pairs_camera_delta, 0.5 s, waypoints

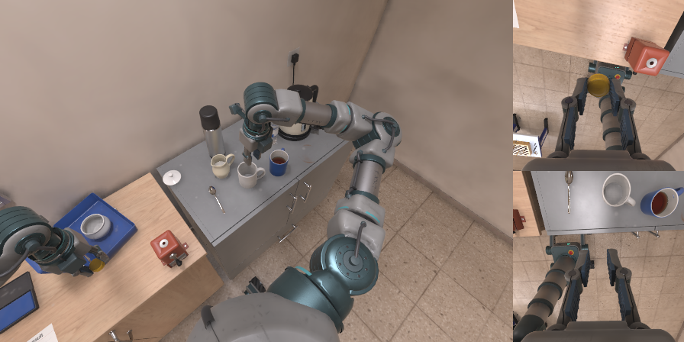R -12 -41 686, -9 46 88, 77 -53 36, 23. L -392 224 564, 0 57 82, 65 -63 43, 30. Base. Head -40 56. Camera 868, 0 -56 -83

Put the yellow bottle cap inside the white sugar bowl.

R: position x=+1 y=-1 z=+1 rotation rx=-0.1 ry=-0.1 rz=+0.1 | L: position x=+1 y=-1 z=+0 rotation rx=-0.1 ry=+0.0 rz=+0.0 grip=-6 | base forward=+0 left=-122 turn_left=-0.1
